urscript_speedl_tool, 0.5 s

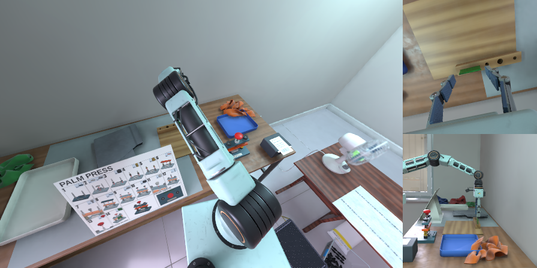R -137 622 668, 0 100 -1, -92 0 -39, 86. Base. Camera 736, 0 78 63, 100 0 0

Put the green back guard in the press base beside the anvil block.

speedl(in_tool([0.000, 0.001, 0.031, 0.01, 0.00, 0.04]), a=5)
rq_move(96)
set_base([0.000, 0.000, 0.000])
